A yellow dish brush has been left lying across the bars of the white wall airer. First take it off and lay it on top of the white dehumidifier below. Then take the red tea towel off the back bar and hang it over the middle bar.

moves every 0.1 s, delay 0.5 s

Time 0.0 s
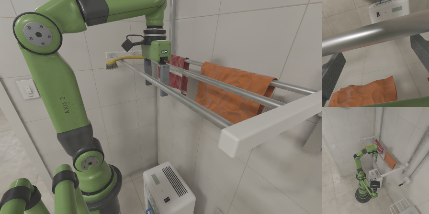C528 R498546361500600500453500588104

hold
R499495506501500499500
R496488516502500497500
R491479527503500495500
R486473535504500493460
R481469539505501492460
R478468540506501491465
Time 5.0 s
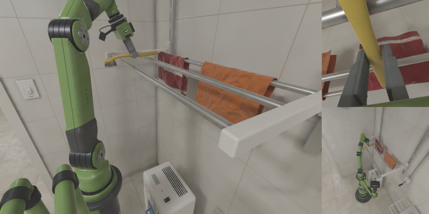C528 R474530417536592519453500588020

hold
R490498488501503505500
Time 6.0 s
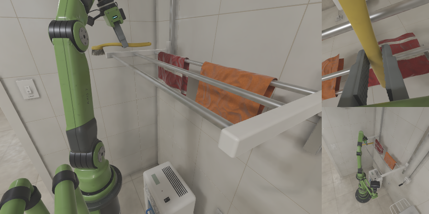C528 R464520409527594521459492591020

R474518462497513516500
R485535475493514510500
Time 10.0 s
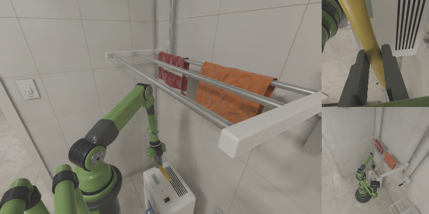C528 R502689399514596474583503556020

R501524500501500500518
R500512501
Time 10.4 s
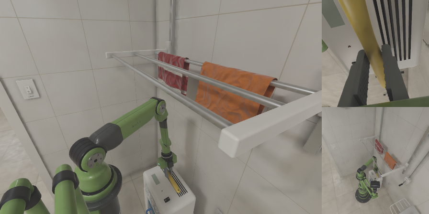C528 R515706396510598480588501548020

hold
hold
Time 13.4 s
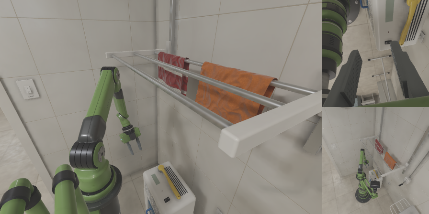C528 R465663408530592475578491561044

R494440489510498505500
R492441489510498504500
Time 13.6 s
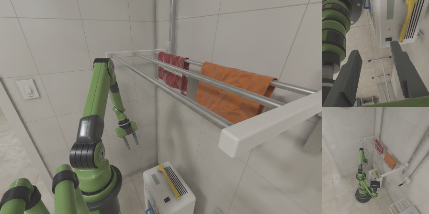C528 R462652407528594479578490562044

R490441489510498504500
R488441489510498504500
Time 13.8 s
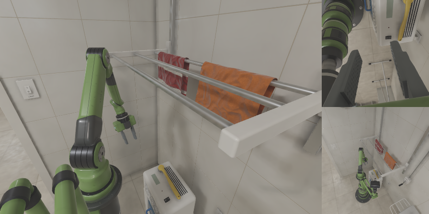C528 R461640406525596484577490563044

R488441488510498504500
R488441488511497504500
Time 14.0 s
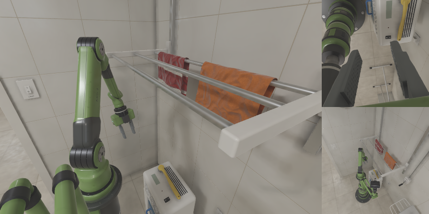C528 R460628404521597491577489562044

R489440488512497504500
R491440488512497504500
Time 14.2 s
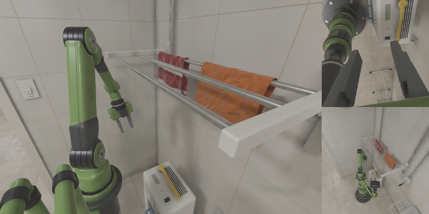C528 R458617401519598498577487563044

R492439489512498504500
R493438490512498504500
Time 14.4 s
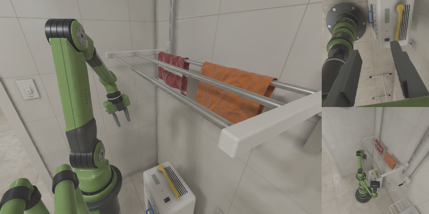C528 R455605399516599505576484563044

R493437493512498503500
R495437495511498502500
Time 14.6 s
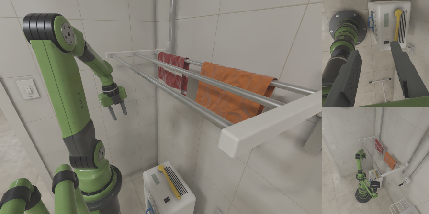C528 R453594397513598513575482563044

R497436499511498501500
R499436502511498501500
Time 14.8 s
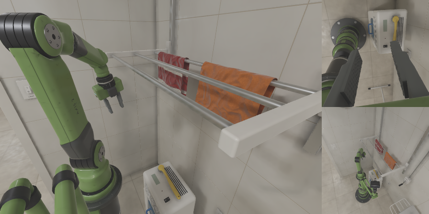C528 R451582394510597521575479563044

R505437508512499499500
R513439515511501497500
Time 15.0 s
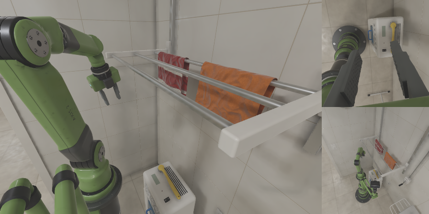C528 R450570392507595529575476562044

R524446525510503494500
R533453533509505491500
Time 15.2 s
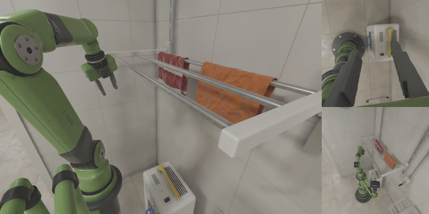C528 R448558391505593536574472561044

R540463539508506490500
R544470542507506490500
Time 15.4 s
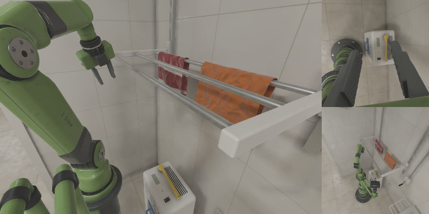C528 R448546391504590543573468560044

R549476543506506490500
R551480542505506490500
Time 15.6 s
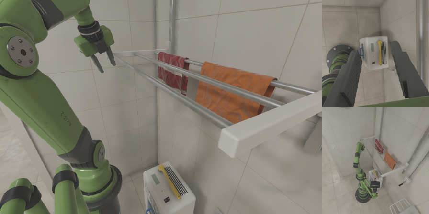C528 R451534394506586550573462557044

R553487540505506491500
R553495539504506492500
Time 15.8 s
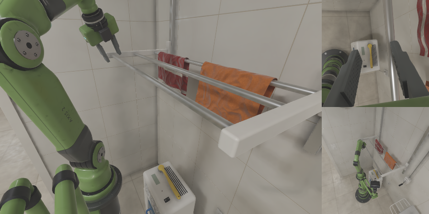C528 R457526401513583554572455552044

R553504539503506492500
R551511538501505493500
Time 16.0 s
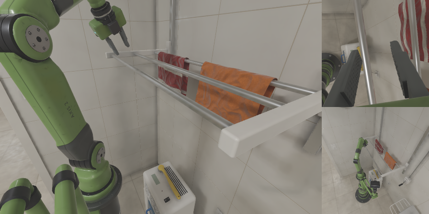C528 R465520409520580557571448547044

R550518536500504494500
R548521533500503496500
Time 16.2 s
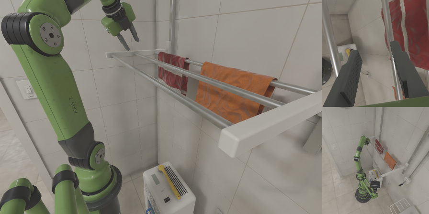C528 R475517417527577558570443543044

R542520526500502497500
R533515518
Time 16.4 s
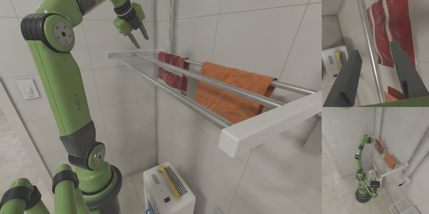C528 R485516424533574559568438539044

R520508510
R508503504
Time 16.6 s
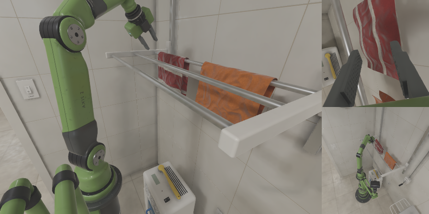C528 R495519432538572558567435537044

hold
hold
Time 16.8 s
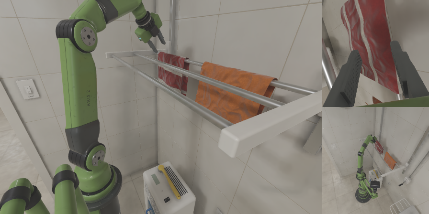C528 R504523438540571557566434536044

hold
R506508503
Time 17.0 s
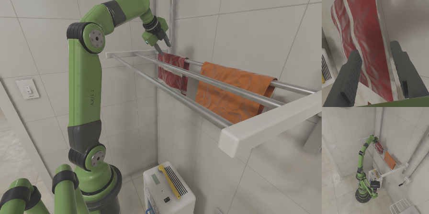C528 R510526441541571557566433536044

R512517506
R515524508
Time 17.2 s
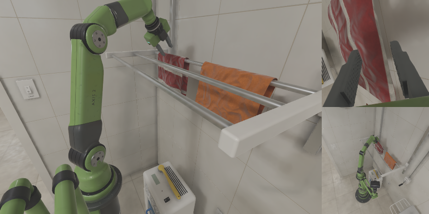C528 R511526441541571557565433536044

R513522507
R507520503
R501517500
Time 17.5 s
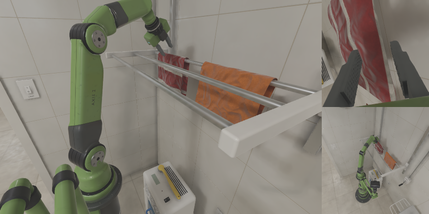C528 R511526441541571557565433536044

R501514501
R505513503
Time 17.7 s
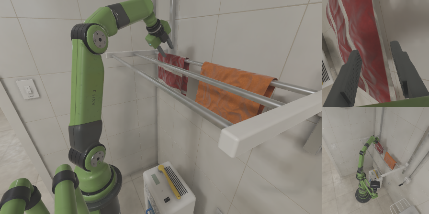C528 R513529442541571557565433536044

R509516505500500501497
R510514506500500501508
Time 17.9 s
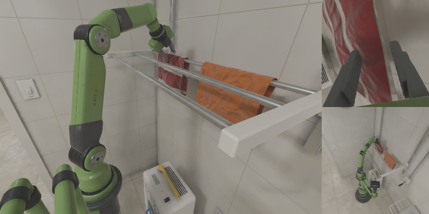C528 R515533444541571557565433536044

R515502509
R519489511
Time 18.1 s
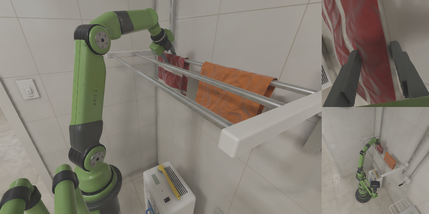C528 R516537444541571557565433535044

R514482507
R501485500
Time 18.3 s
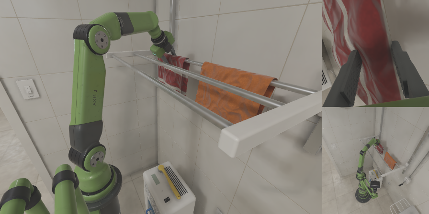C528 R517539445542570558565432535045

R492486496
R490485495500500499475
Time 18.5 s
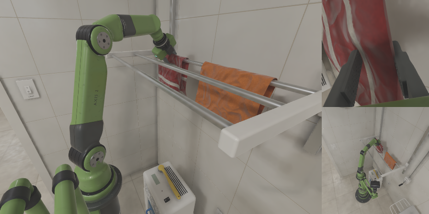C528 R519541446542570558565432535042

R489495495
R490505496
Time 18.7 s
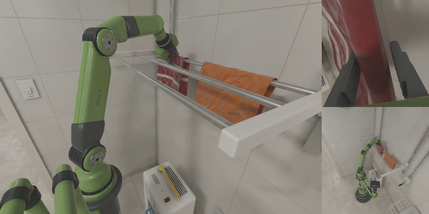C528 R523539448541571558566433535043

R494506497501500499465
hold
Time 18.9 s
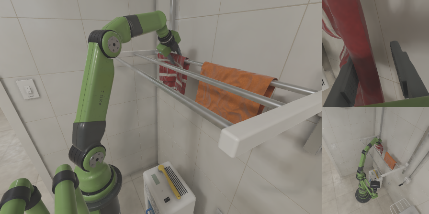C528 R523537448541571557566434535043

hold
hold
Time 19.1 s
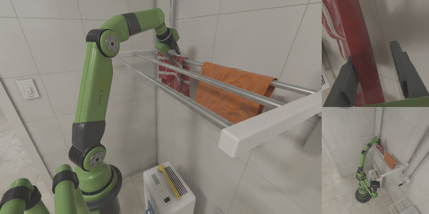C528 R521535447541571557566434535043

R498498498
R495495497
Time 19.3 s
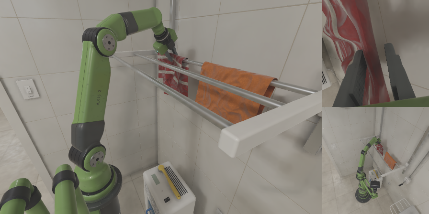C528 R519536446541571557566434536021

R493492496
R492491495500500500500
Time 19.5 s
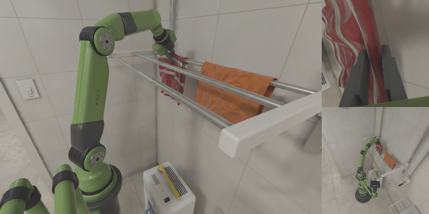C528 R519536446542570558565433535018

R492491495
R492492496
